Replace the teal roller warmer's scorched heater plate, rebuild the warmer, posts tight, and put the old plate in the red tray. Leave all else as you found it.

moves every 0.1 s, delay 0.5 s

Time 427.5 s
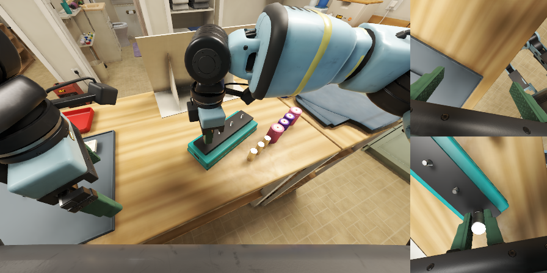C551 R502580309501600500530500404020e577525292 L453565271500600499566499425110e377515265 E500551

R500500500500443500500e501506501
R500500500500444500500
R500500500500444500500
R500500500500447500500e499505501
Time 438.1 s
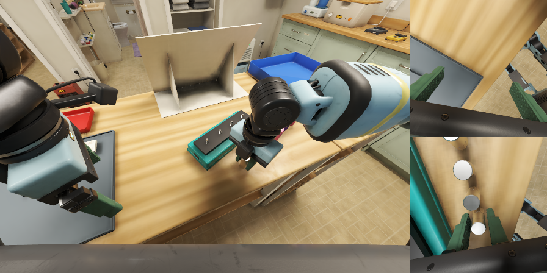C551 R529595297500600501565500424035e605535284 L453565271500600499566499425110e377515265 E500551

R500470500
R499465501500500500519
R497464504
R495468509500500500520e493482500
R494473514e489485502
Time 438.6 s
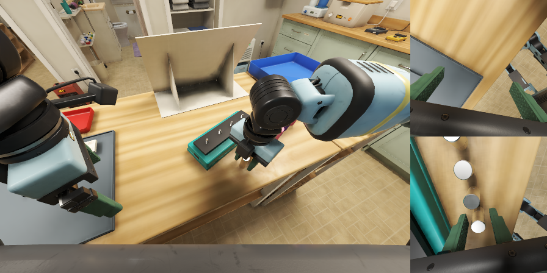C551 R529592297500600501565500424036e605533283 L453565271500600499566499425110e377515265 E500551

R491480521500500500505e485489505
R486488530
R483494537
R481499540
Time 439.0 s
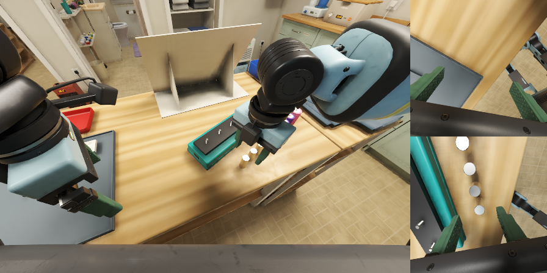C551 R529579298500600501565501424059e604528283 L453565271500600499566499425110e377515265 E500551

R483500536
R488501525
R493501514
hold
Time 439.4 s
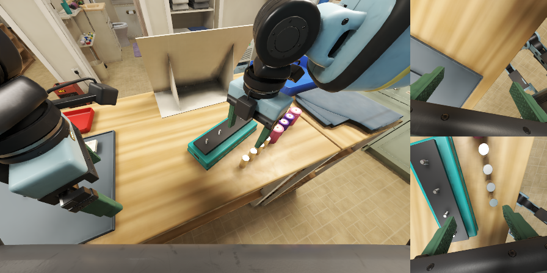C551 R525570307500600501565501424078e598524285 L453566271500600499566499425110e377515265 E500551

R500500502500500500500
hold
hold
R499507499500500500497e500500500
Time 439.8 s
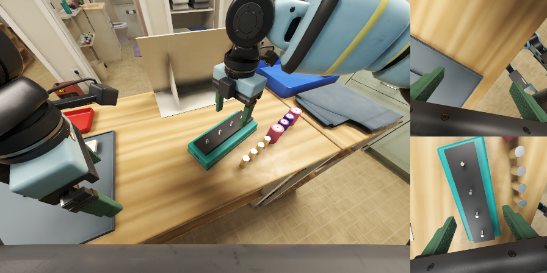C551 R518570321500600500565500424078e588525290 L453566271500600499566499425110e377515265 E500551

R499516499500500500492e501502500
R500523500e503509501
R500527501
R500525500
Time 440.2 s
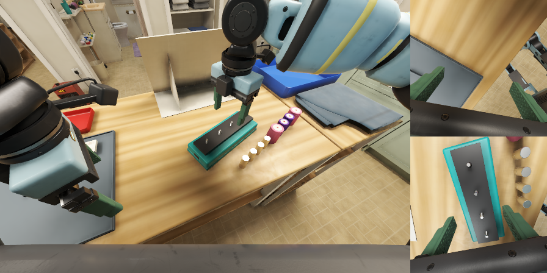C551 R518570323500600500565500424078e587525290 L453566271500600499566499425110e377515265 E500551

R500520500
R501515500
R500512499
R500507499
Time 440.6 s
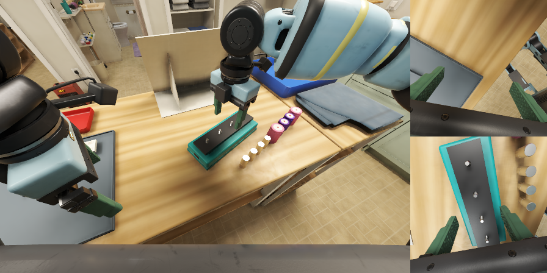C551 R517576322500600500565500424070e587526290 L453565271500600499566499425110e377515265 E500551

hold
R500500500
R500500500500500500479
hold
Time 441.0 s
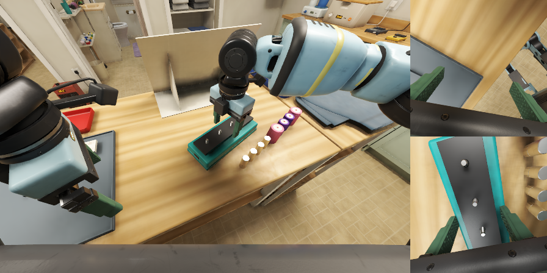C551 R517585322500600500565500424070e588532291 L453566271500600499566499425110e377515265 E500551

hold
hold
R500499500
R500495500
R500490500500500500490
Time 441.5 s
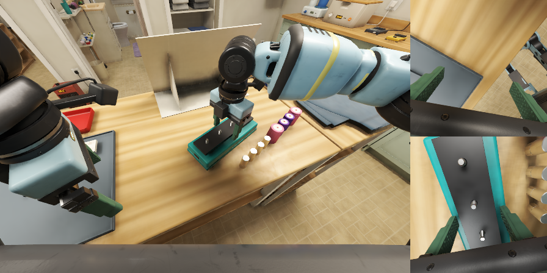C551 R517587322500600500565500424070e588533291 L453566271500600499566499425110e377515265 E500551

R500485500
R499482500
R499481501
R500483501e498487498
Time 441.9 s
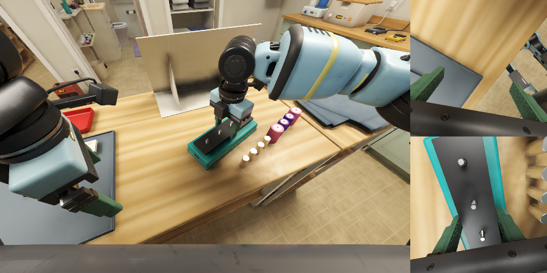C551 R517587322500600500565500424056e588533291 L453566271500600499566499425110e377515265 E500551

R500489500e498491499
hold
hold
hold
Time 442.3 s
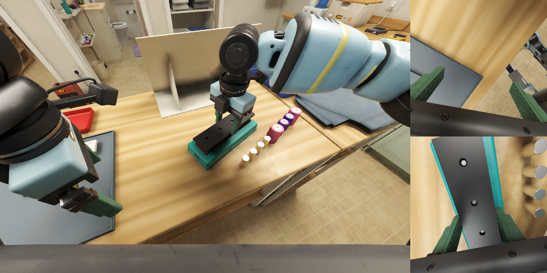C551 R517580322500600500565500424055e587529291 L453566271500600499566499425110e377515265 E500551

R507499501 L505501504
R516498501 L511501510500500500494
R530496502 L522502518
R541495503 L531503525500500500489
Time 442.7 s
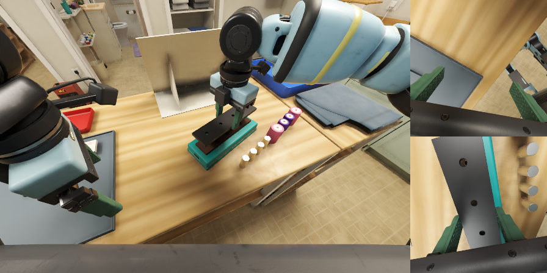C551 R517576322500600500565500424055e587527291 L453566271500600499566499425110e377515265 E500551

R548494504e536499483 L537503530
R549494505e535498481 L539503532501500500494e538495526
R549492504e533499480 L539503532e539496524
R550491504e531501480 L539502531501500499495e539498521
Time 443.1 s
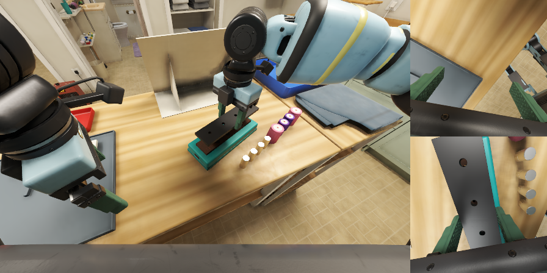C551 R522576323500600500565500424055e593528289 L457566274500600499566499425104e382514270 E500551

R550492504e529502479 L539503531e539500519
R550492504e527503479 L539504532500500500495
R550492505e525501478 L540504532
R550493505 L540503532501500499495
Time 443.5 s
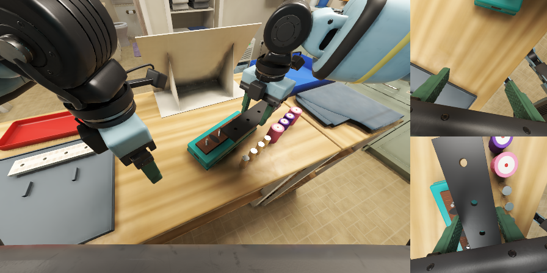C551 R542573324500600500565500424055e607527281 L472567286500600499566500425093e398512281 E500551

R549493505 L540502532
R548492505 L539501532500500500496
R548493503 L538502531500500500500
R545494502e513500484 L535503529
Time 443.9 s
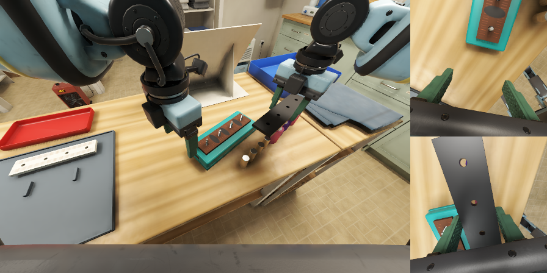C551 R563570326500600500565500424055e619528271 L489569300500600499566499425083e416513289 E500551

R534496502e509499488 L526503521
R522497502e505499493 L516502513
R510498501 L507501507
R503499500 L502500502501500500503
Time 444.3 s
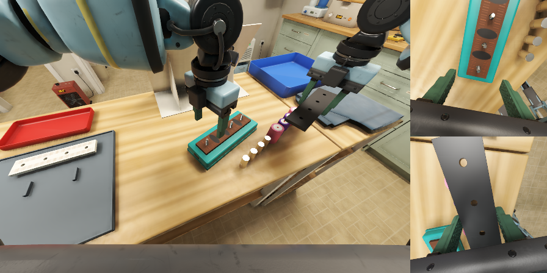C551 R582567327500600500565500424055e625529265 L504570311500600499566499425074e430515292 E500551

hold
L500499500500500500496
hold
hold
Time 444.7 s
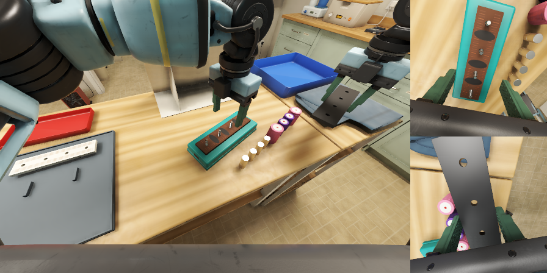C551 R597566328500600500565500424055e629530260 L516571321500600499566499425074e445518293 E500551

hold
L499509500500500500497
L498519501500500500492
L498528501
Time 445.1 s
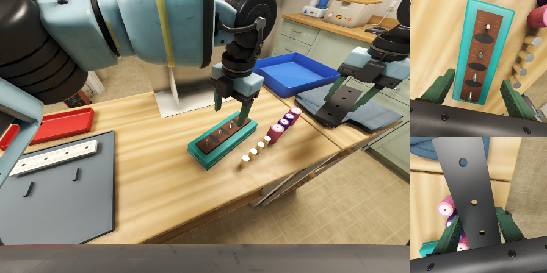C551 R598565328500600500565500424055e629530260 L517571321500600499566499425072e446518293 E500551

L499531501
L499528501
L500521501
L501516500
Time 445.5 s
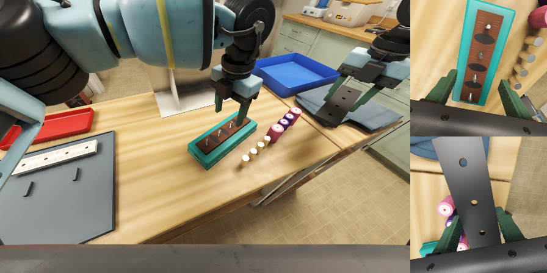C551 R598565328500600500565500424055e629530260 L517573321500600499566499425064e446519293 E500551

L501513500
L500507500
L500502500
hold
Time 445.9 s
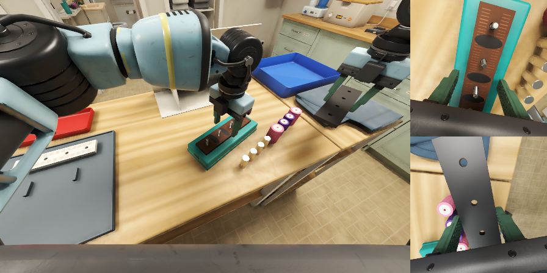C551 R598565328500600500565500424055e629530260 L516586322500600499566499425064e445526295 E500551

L500502500500500500479
hold
hold
hold
hold
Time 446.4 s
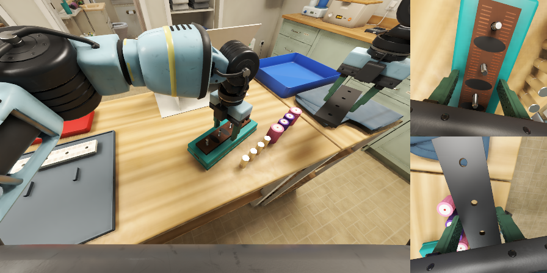C551 R598565328500600500565500424055e629530260 L516589322500600499566499425064e445528295 E500551

hold
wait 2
L500501500
L500497500500500500490
L500493500
